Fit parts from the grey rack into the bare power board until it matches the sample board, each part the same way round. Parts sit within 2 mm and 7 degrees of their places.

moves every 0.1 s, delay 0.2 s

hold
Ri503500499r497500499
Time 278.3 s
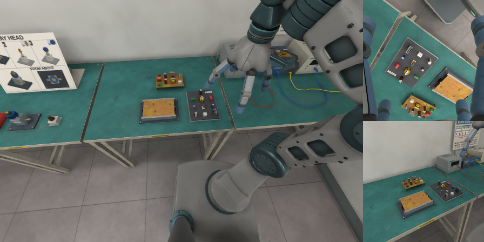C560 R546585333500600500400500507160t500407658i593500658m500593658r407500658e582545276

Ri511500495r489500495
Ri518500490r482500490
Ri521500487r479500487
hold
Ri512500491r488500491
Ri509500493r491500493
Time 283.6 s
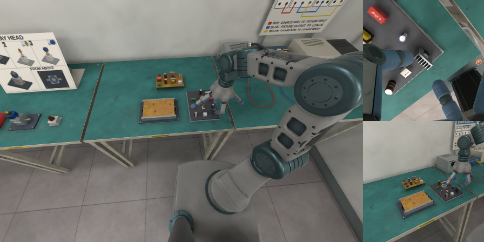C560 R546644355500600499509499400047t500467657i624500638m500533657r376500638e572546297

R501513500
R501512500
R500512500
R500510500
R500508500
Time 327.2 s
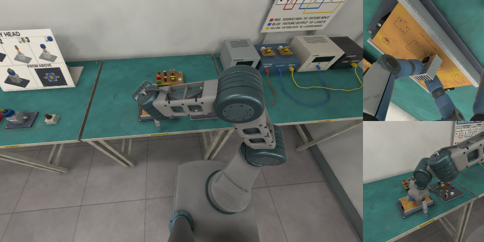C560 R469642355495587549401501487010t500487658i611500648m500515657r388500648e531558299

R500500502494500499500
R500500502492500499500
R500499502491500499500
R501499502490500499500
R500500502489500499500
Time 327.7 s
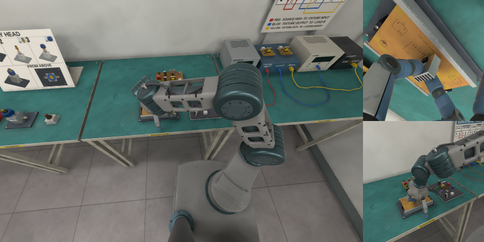C560 R469642355496592540401501487010t500487658i611500648m500515657r388500648e531558303

R500500502488500499500
R500500502488500500500
R500500502488500500500
R500500502488500499500
R499501502489500499500
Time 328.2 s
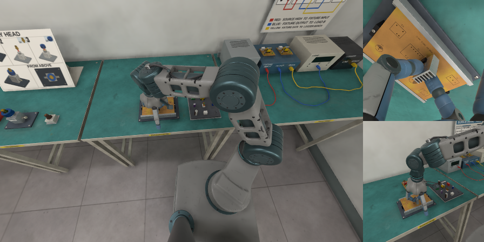C560 R469642355498598521401500487010t500487658i611500648m500515657r388500648e531559309

R499501502490500500500
R500500502491500500500
R500500502493500500500
R500500501495500500500
R501500500497500500500
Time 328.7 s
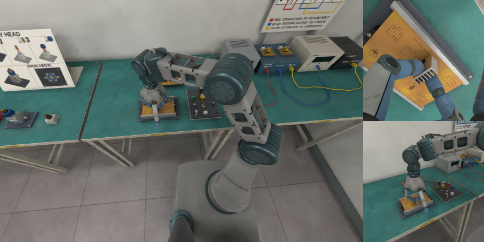C560 R469642356499600503401500487009t500487657i611500648m500515657r388500648e529562317

hold
hold
Rt500502499m500493497
R500499500
R500497501500502500500
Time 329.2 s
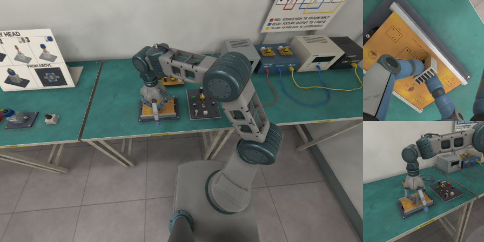C560 R469642356499600499401499487009t500487657i611500648m500515657r388500648e529562318

R500496501500504500500
R500497502500508499500
R501498502500511499500
R501499503500514499500
R501499505500516499500
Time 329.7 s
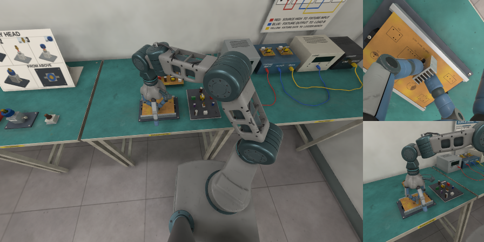C560 R469641356500600499400500496009t500486658i611500648m500514657r388500648e529562318

R501500506501518499500t500504498r501500501
R501500506501518499500t500505498i499500501r502500502
R502500506500517499500i497500502m500493496r504500503
R502500507500517499500t500505498i496500503m500492496r503500502
R503500508500518499500i495500503r500500499
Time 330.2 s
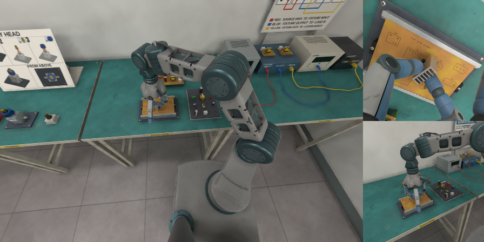C560 R470641359501600500403501526009t500486658i610500648m500514657r389500649e528562320

R503499507501518499500i495500503r501500500
R502500508501517499500r503500502
R502500508500517499500i497500502r506500504
R502500508500517499500
R503500508501518499500r502500501
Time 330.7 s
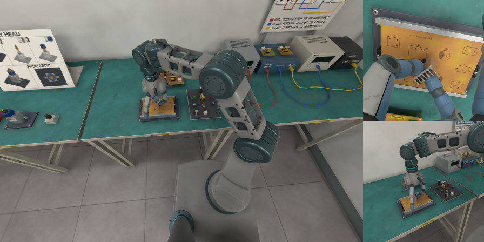C560 R471641363503600500417503555009t500487658i604500652m500514657r393500651e527563322

R503500508501518498500
R502500507500517498500
R501500507500517499500i499500500r501500500e498507505
R502500507501518499500
R503500507501518499500
